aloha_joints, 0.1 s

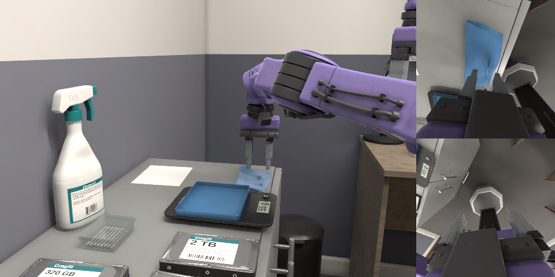R joints 142 28 76 108 102 108 -141, 357 -40 258, 0 0 -100, 0 -100 0, 94. L joints 101 7 68 43 -37 -102 21, 654 99 55, 0 0 -100, -68 -73 0, 38. Torso joints 628. Camera -69 699 337, 83 -51 -23, -53 -85 0
[1.754, 0.126, 1.192, 0.750, -0.641, -1.773, 0.366, 0.40, 2.473, 0.484, 1.325, 1.881, 1.777, 1.885, -2.459, 1.00, 0.628]

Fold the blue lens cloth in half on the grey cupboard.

[1.729, 0.110, 1.187, 0.731, -0.657, -1.748, 0.336, 0.21, 2.473, 0.484, 1.325, 1.881, 1.777, 1.885, -2.460, 1.00, 0.628]
